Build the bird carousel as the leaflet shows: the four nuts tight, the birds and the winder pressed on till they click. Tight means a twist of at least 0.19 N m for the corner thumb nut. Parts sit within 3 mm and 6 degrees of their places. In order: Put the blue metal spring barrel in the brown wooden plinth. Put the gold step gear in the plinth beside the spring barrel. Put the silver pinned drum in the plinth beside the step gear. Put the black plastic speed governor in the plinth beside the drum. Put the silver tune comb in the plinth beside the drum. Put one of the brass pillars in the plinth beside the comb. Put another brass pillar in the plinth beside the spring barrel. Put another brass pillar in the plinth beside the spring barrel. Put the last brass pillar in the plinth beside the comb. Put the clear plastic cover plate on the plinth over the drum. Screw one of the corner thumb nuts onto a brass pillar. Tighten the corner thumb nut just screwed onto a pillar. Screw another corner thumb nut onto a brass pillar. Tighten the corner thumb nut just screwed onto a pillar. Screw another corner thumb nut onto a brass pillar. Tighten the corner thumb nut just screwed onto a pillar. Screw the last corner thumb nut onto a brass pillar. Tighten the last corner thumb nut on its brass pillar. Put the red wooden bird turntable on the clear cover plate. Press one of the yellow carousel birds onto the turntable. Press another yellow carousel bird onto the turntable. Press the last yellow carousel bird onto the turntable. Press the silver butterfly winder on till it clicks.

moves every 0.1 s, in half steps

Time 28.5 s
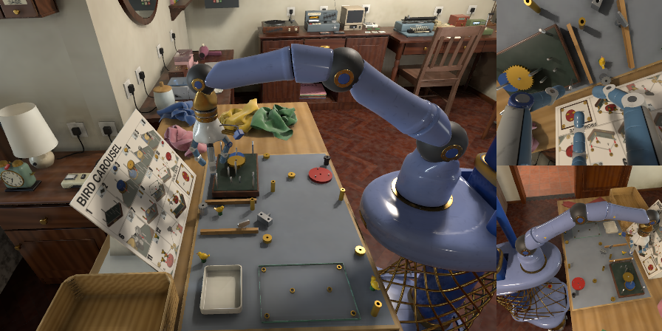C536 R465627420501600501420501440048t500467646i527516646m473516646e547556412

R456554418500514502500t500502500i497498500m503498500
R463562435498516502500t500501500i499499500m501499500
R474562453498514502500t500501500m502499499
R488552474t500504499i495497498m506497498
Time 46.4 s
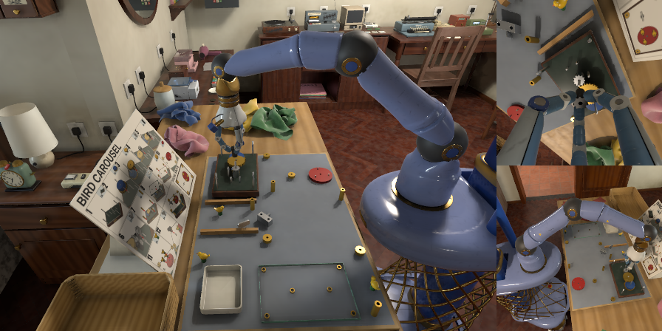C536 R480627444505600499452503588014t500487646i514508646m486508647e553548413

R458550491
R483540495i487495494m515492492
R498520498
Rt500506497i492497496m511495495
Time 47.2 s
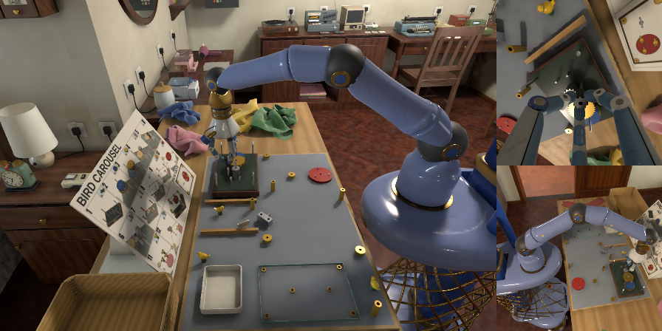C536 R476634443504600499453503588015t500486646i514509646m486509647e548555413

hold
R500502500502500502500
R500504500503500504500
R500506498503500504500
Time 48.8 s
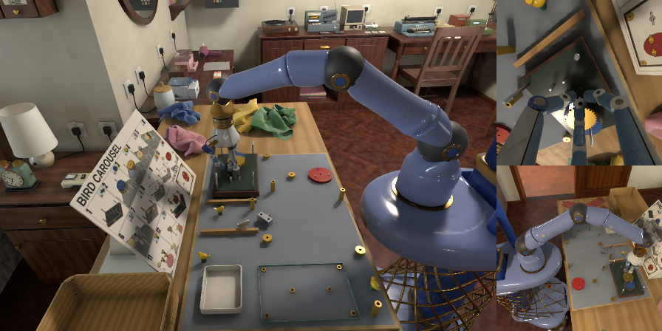C536 R476642442502600501453500588015t500487646i513508646m486509646e547556412

R500508500t499509496i488495494m515492492
Rt499509496
Rt499509496
Rt499509496
Rt499506497i491496496m512494494
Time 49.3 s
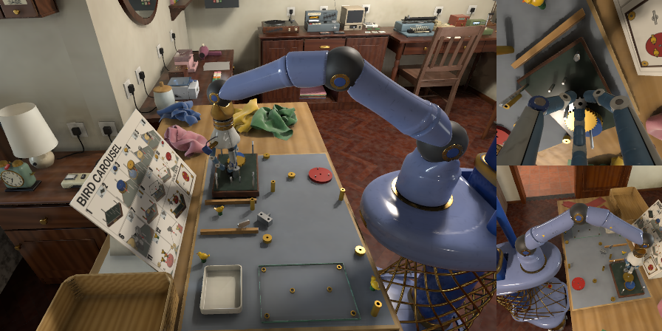C536 R476642442502600501453500588014t500487646i513508646m486509646e547556412

Rt500502499i497499499m504498498
Rt500499500i501500500m499500500
Rt500499500i501501500m499501500
Rt500498500i502501500m499501500
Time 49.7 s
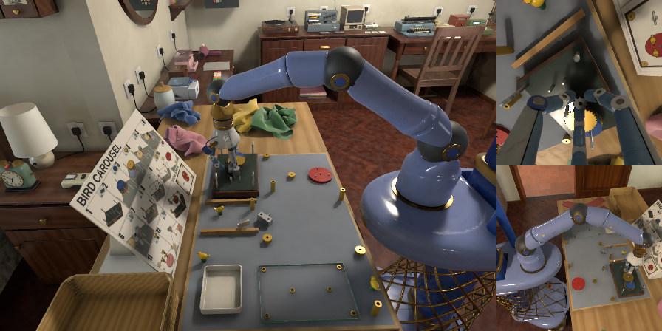C536 R476642442502600501453500588018t500485646i515509646m484509647e547556412

Rt500498500m498501500
Rt500494500i504502500m496503500
Rt500494500m495503500
Rm495503500
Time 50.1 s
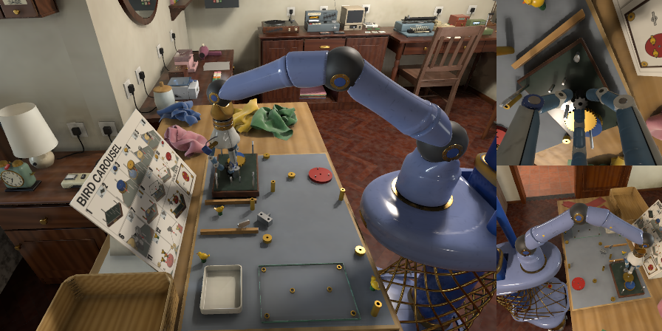C536 R476642442502600501453500588025t500479646i518511646m483510645e547556412

Rm495503501
R500498502m495503501
R500484502t500499500m494503502
R502468500500504500500t500498500i501500500m494503502
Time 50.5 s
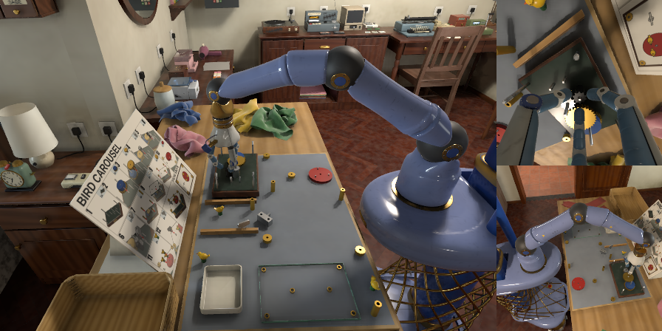C536 R476640443502600501453500588031t500478646i519511646m478513646e547555412

R508450487500520500500m499500501
R516442471500538500500i502501501m501499500
R530444449500554502500m502499500
R544456430500562502500t500498500i502501500
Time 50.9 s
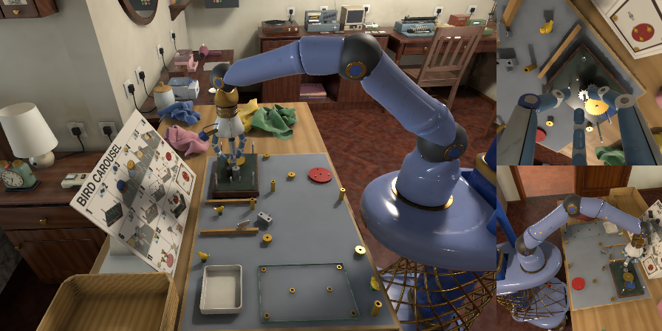C536 R481629434501600501483499599033t500476646i521512647m478513647e553548407

R551470415500562500500
R556486408500560500500t500498501i502501500m499501500
R558502408500560500500
R558514410500558498500t500498500i502501500
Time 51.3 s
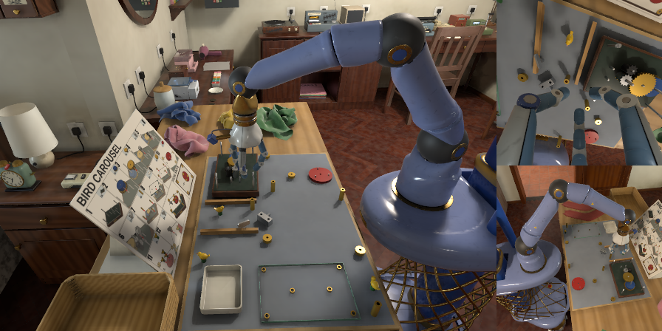C536 R493627415500600500529500596036t500474647i522513647m477513647e565537394

R553530413500560498500m499501500
R546544420500560500500t500498500i502501500m498501500
R537556437500556500500
R528560457498546500500
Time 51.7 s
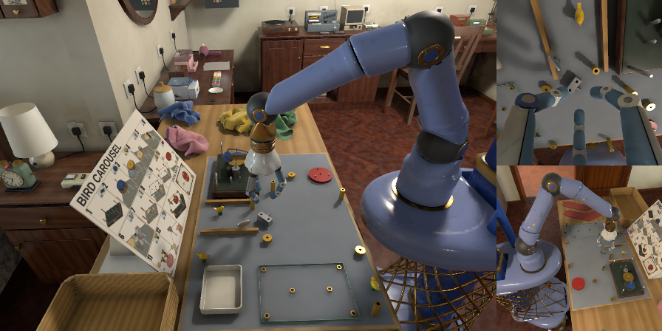C536 R502637399500600501566500575040t500472647i524514647m476514647e572535384

R515550477498526500500
R505536491
R500518498
R500506500
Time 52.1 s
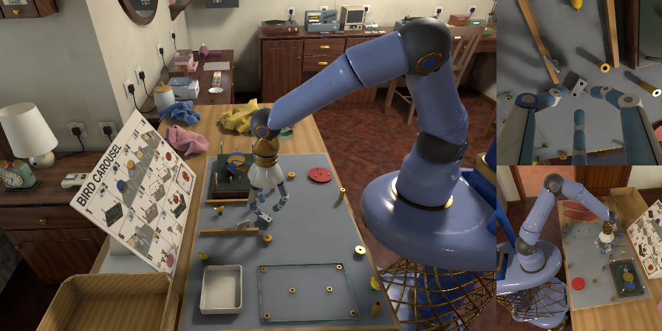C536 R504644397500600500572500570040t500472647i524514647m475514647e570537382

hold
hold
hold
R502512502
R502526502500498500500
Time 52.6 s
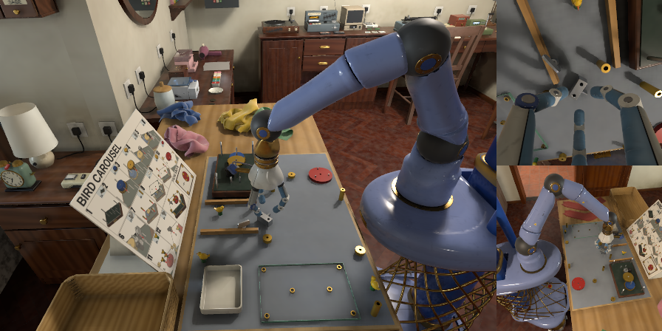C536 R504646397500600500571500570040t500472647i524514647m475514647e570537382

R502534502
R502538500e484518488
R502532500
R500522500
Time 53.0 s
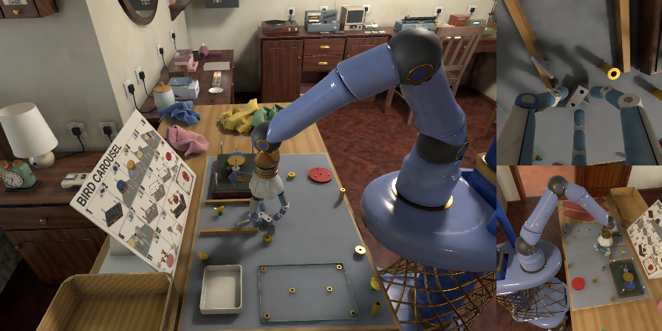C536 R504653397500600500571500571040t500472647i524514647m475514647e567541380

hold
hold
hold
Rt500506500i496497500m505497500
R500500500
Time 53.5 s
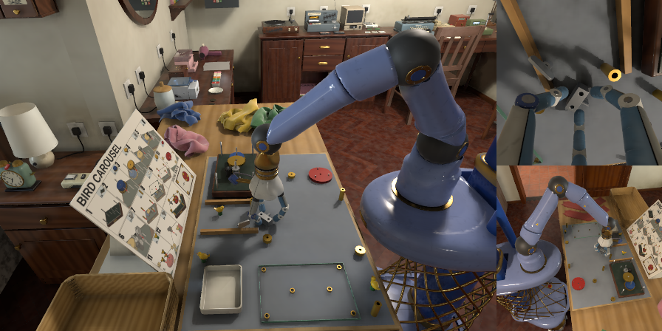C536 R504654397500600500571500571039t500473647i524514647m476514647e566541380

Rt500506500i496498500m505497500
Rt500506500i495498500m505497500
Rt500506500i495498500m505497500
Rt500501500i495497500m501499500
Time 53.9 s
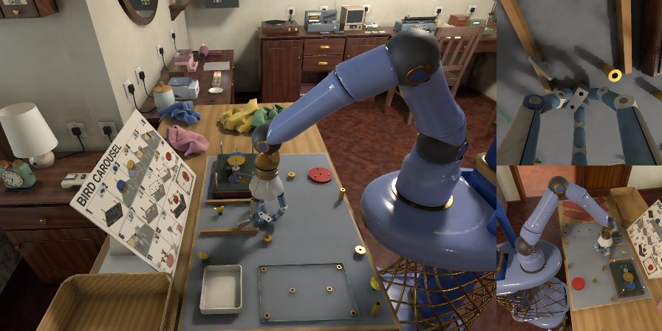C536 R504654397500600500571500571026t500480647i519511647m482511648e566541380

Ri495496500m500499499
Ri495496499
Rt500505498i498498498m504497498
Rt500509497i495496497m508495497
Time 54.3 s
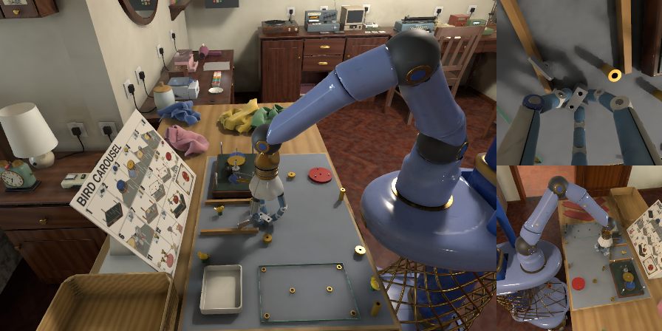C536 R504654397500600500571500571024t500479647i515510647m482511647e566541380

Rt500512495i492494495m512493495
R500492500t500512495i491492495m511492495
R500480500m507492496
R500470500t500510496i495492496m503492497
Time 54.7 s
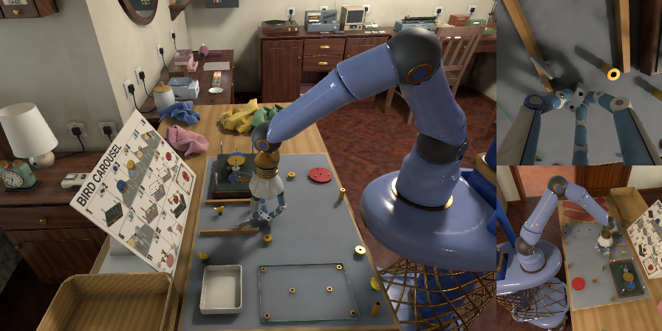C536 R504652397500600500571500571017t500481647i512510645m489510645e567540380

R500464500
R498470500
Ri494494496m507494496
R500496500
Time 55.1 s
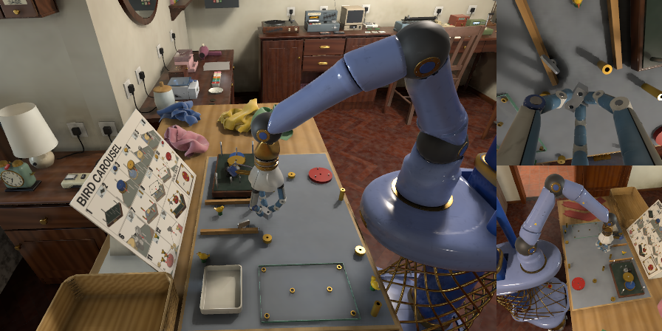C536 R504647397500600500571501571017t500480647i511509645m489509645e569538381

hold
hold
hold
R500486502500498500500
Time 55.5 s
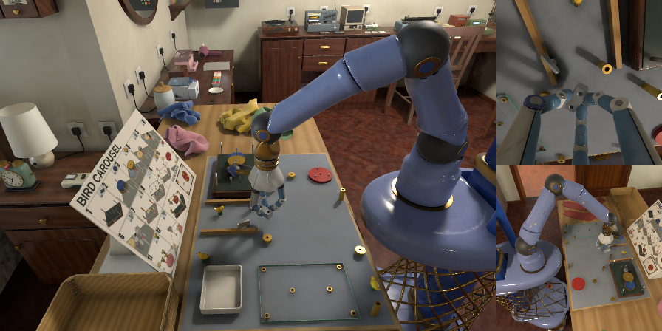C536 R504646397500600500571500571015t500480647i510509644m491510644e569538381

R497468507500494500500
R489448520500480500500t500511495m504493497
R479436536498468498500
R465442560498462498500
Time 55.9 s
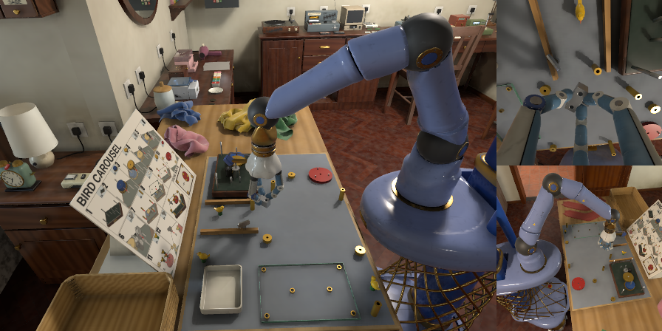C536 R502637401500600499560501580015t500480647i510509644m491510644e571535385

R452454579498458500500
R449470587498458500500
R450482591498458500500
R447500589496456501500
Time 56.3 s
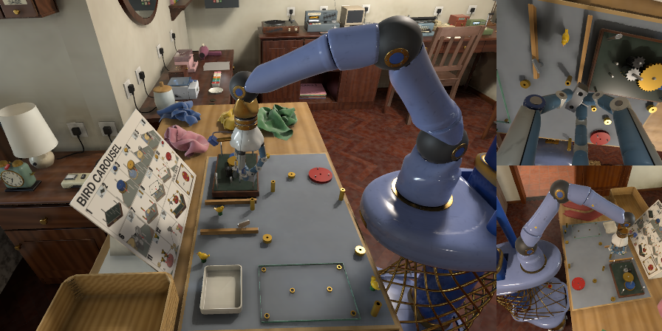C536 R491629419501600498532502595015t500480647i509509644m491510644e563539395

R447514585496456503500
R460530567498462502500
R475542545498470502500
R485542523498484502500i497493497m503492497
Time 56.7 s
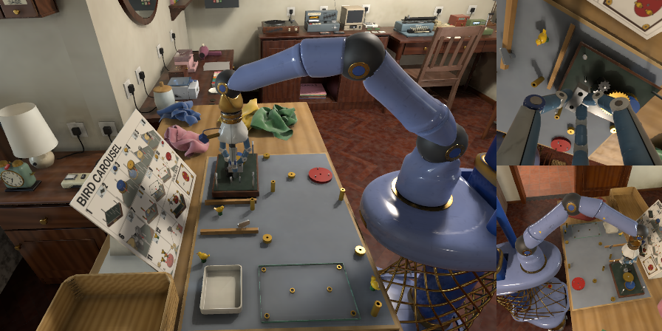C536 R482635434502600496504504600015t500480647i509509644m491509644e552548406

R495534507500496502500
R502518498
R502504498500500502500
Ri496494497m504494496
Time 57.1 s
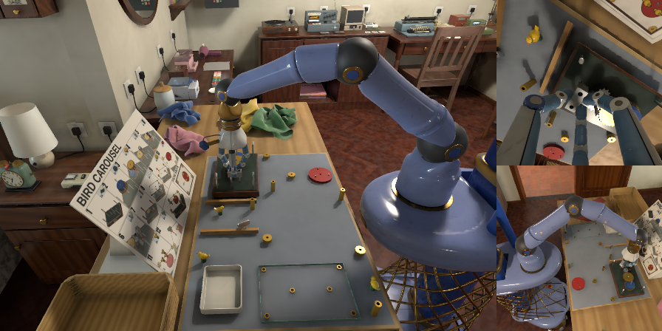C536 R482640435501600496502504600015t500480647i509509644m491509644e551550406

hold
hold
R500500502498500500500
R501502504494500501500
